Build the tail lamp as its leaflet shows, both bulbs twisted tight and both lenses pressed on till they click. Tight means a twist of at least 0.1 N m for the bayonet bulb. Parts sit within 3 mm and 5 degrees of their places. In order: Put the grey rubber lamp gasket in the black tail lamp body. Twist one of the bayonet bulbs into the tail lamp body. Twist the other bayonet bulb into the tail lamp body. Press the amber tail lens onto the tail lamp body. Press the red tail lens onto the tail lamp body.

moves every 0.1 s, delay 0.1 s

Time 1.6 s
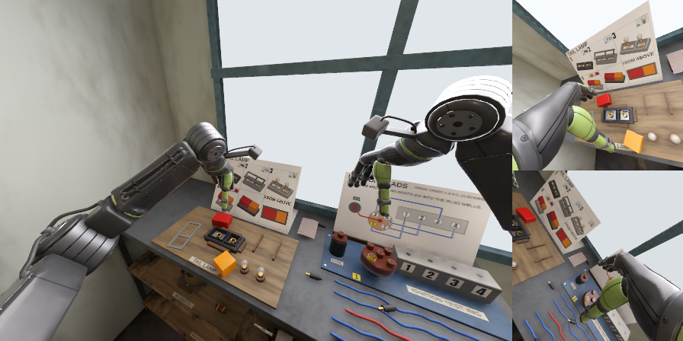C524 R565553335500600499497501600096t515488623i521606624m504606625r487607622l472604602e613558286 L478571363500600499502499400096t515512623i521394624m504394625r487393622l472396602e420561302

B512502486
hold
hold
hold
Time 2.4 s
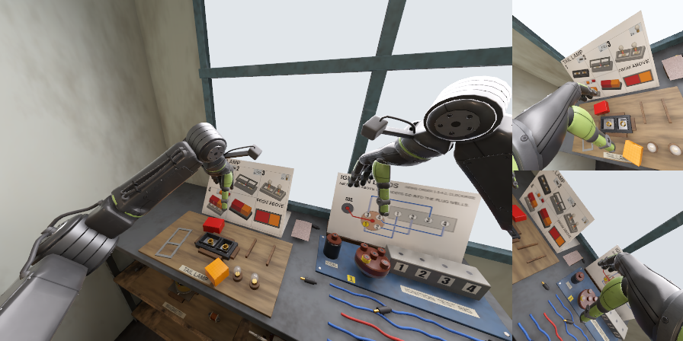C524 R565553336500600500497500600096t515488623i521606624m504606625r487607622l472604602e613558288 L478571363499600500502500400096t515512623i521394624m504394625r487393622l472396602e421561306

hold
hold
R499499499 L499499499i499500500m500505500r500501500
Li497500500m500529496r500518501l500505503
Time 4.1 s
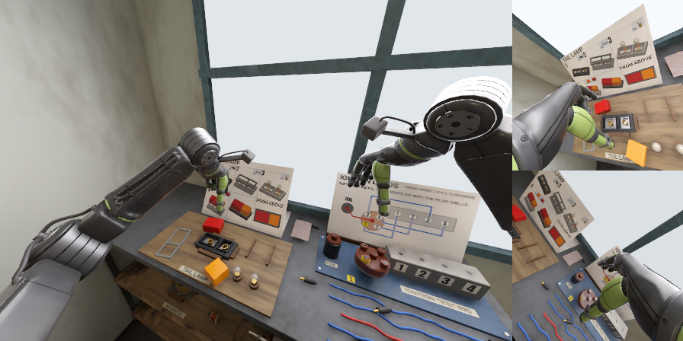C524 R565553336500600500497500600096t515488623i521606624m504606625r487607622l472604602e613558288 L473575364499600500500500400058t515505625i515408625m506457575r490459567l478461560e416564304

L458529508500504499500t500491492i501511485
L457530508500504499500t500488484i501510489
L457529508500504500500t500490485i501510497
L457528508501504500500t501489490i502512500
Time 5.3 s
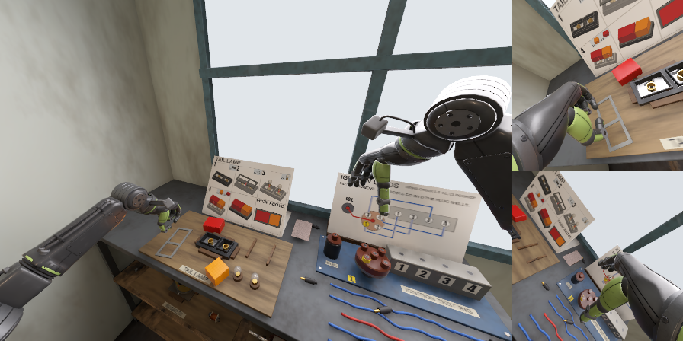C524 R565552336500600500497500600096t515488623i521606624m504606625r487607622l472604602e613558288 L421613375500600500481500402010t517473606i518439607m506456574r490459566l479461559e390581282

L495528500t500498500i500499500m500500501r499500500l500500501
L499521499t500500501m500500501l500500501
L500511499i499495502r500500501
hold
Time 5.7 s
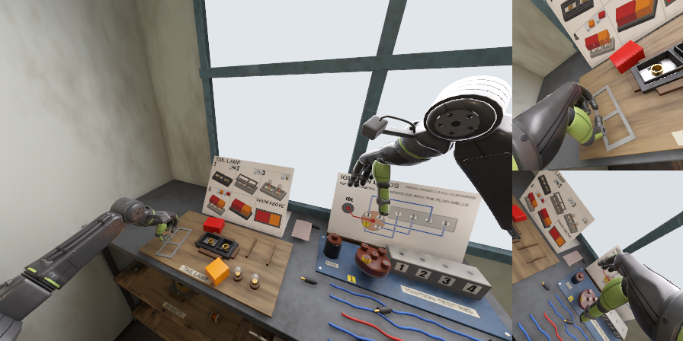C524 R565552336500600500497500600096t515488623i521606624m504606625r487607622l472604602e613558288 L417625375500600500480500402006t518469606i518438607m506456574r490460566l479461560e390586280

L501499499
hold
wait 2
L500498498
L500497498
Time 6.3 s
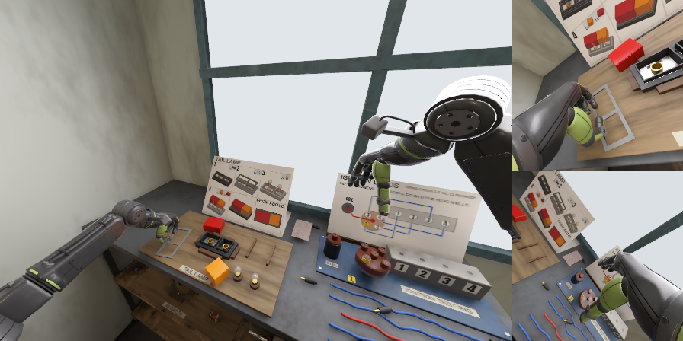C524 R565552336500600500497500600096t515488623i521606624m504606625r487607622l472604602e613558288 L417627375500600500481500402008t517470606i518437608m506456574r490459566l479461560e390586280

hold
hold
hold
L502508500
L502516500
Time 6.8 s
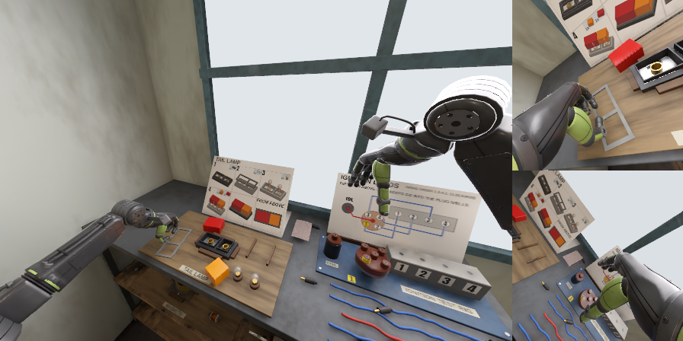C524 R565552336500600500497500600096t515488623i521606624m504606625r487607622l472604602e613558288 L417626375500600500481500402008t517470606i518437608m506456574r490459566l479461560e390586280

L502520499
L501517499
L500513499
L499507499
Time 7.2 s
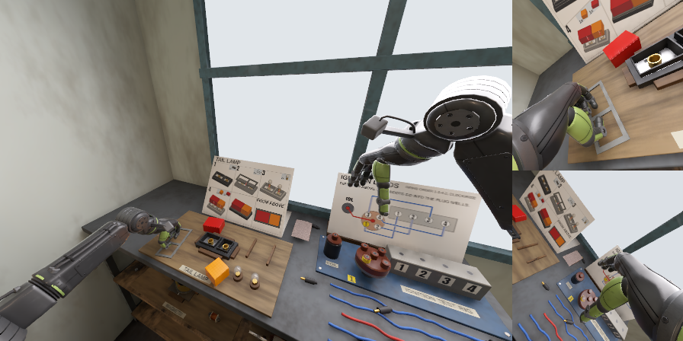C524 R565552336500600500497500600096t515488623i521606624m504606625r487607622l472604602e613558288 L418633375500600500481500402008t517470606i518437608m506456574r490459566l479461560e391589279

L499503499
hold
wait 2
Lt500495500i501505500
hold
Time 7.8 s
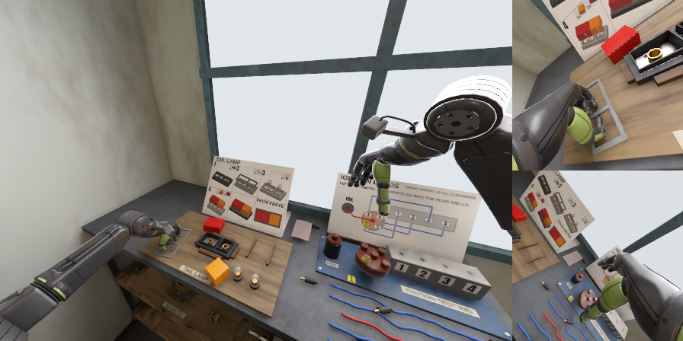C524 R565552336500600500497500600096t515488623i521606624m504606625r487607622l472604602e613558288 L417636375500600500481500402008t517470606i518437608m506456574r490459566l479461560e392590279

Li500505500
Lt500498500i500505500
Li500505500
Lt500503500i501505500
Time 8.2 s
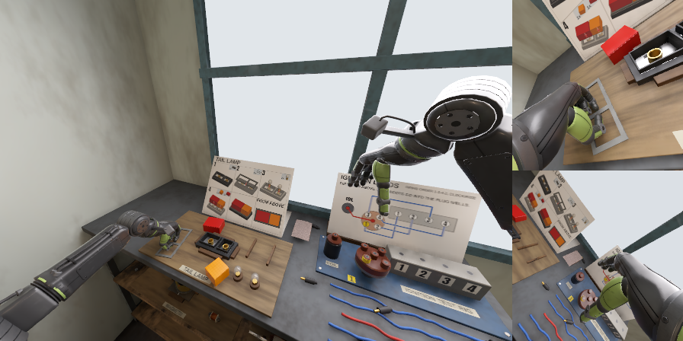C524 R565552336500600500497500600096t515488623i521606624m504606625r487607622l472604602e613558288 L417636375500600500481500402000t518464607i518443608m506456574r490459566l479461560e392590279

Lt500502499i500501499
Lt500499499i500502498m500500498r500500499l500500499
Lt500496499i500503498m500500497r500500497l501500497
L501497499m500500497
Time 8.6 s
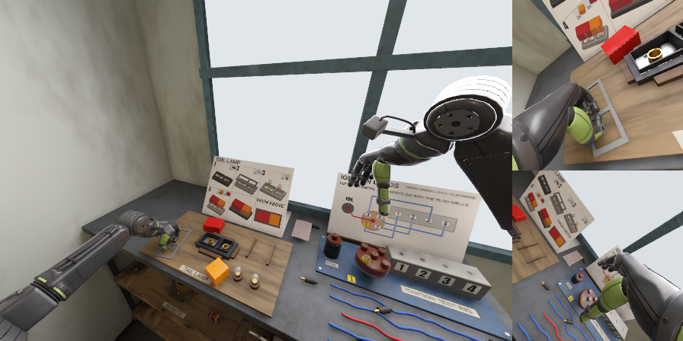C524 R565552336500600500497500600096t515488623i521606624m504606625r487607622l472604602e613558288 L417636375500600500481500402000t517466606i519446607m506456573r490459565l479461559e392590279

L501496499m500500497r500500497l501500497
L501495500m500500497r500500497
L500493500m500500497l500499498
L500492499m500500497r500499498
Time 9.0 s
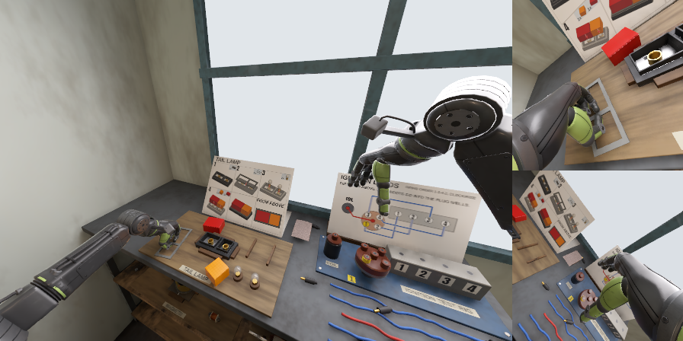C524 R565552336500600500497500600096t515488623i521606624m504606625r487607622l472604602e613558288 L418635376500600500481500402000t517465607i519446608m506456569r490460561l479461556e392590279

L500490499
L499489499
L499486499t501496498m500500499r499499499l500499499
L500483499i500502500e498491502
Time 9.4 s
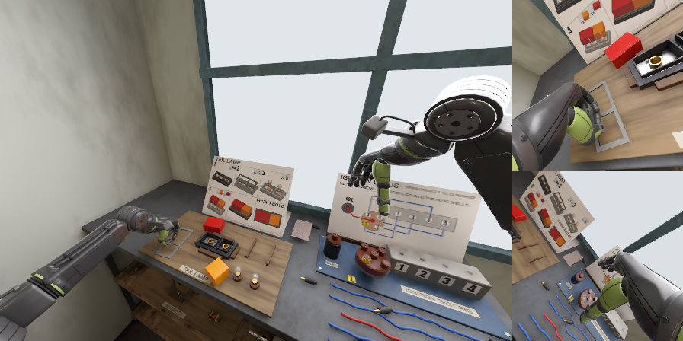C524 R565552336500600500497500600096t515488623i521606624m504606625r487607622l472604602e613558288 L417632376500600500481500402000t517463606i519448607m507456567r490459560l479460555e391589279

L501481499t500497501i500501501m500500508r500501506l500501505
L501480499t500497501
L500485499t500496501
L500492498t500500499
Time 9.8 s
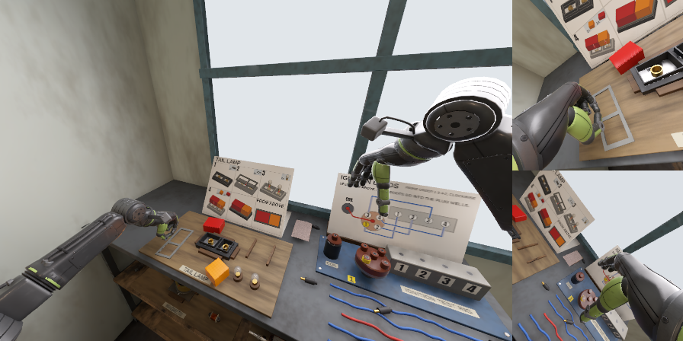C524 R565553336500600500497500600096t515488623i521606624m504606625r487607622l472604602e613558288 L417624376500600500481500402000t518461607i519448608m507457574r490460565l478461559e390586280

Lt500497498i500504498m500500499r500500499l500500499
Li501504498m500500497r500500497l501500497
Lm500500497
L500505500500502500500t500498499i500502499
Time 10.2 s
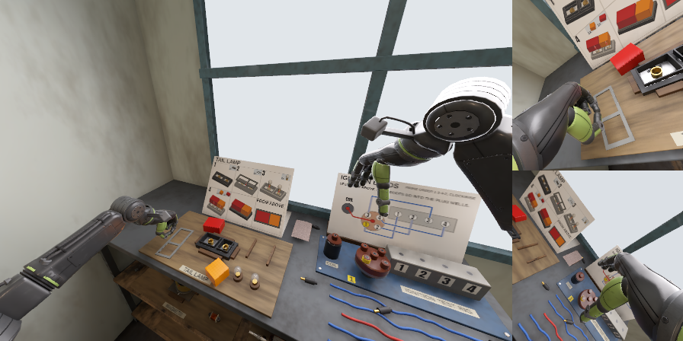C524 R565553336500600500497500600096t515488623i521606624m504606625r487607622l472604602e613558288 L417623375500600500481500402000t517460606i519449608m507456572r490460563l479461557e390585280

L500516501500506500500t500503500i499496500m500500501r500500501l500500501
L501524502500507500500t500507501i498490500m500500502r500500502
L501525501500505500500t500509502i498488500l500500502
L501521500t500507501i499492500m499500502r500500502l500500502
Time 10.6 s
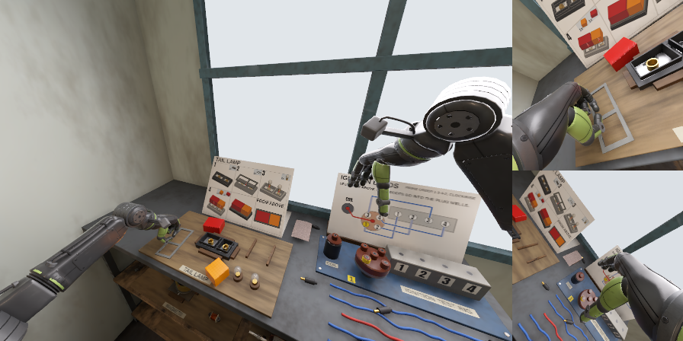C524 R565553336500600500497500600096t515488623i521606624m504606625r487607622l472604602e613558288 L418631376500600500473500404001t517465607i518442608m507456573r490460564l479461558e391587280

L501515499501501500500t500503499
L501508498
hold
hold
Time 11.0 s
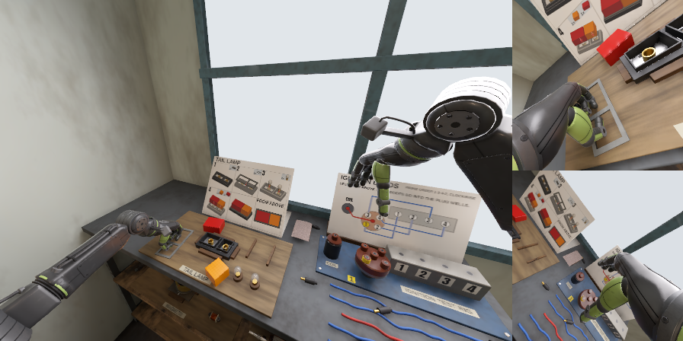C524 R565553336500600500497500600096t515488623i521606624m504606625r487607622l472604602e613558288 L418636376500600500472500404008t517469606i518437608m506456574r490460566l479461559e392590280

hold
Lt500495500i500505500
hold
Li500505500
Li500505500
Lt500499500i500505500
